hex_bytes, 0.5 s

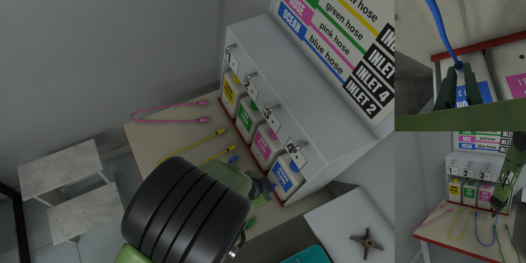R 244 954 303, 61 75 27, -41 0 91, 16. Base. Camera 1015, -1 88 48, 100 1 0

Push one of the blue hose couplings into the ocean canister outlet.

7C6802840800800800FFF800800800
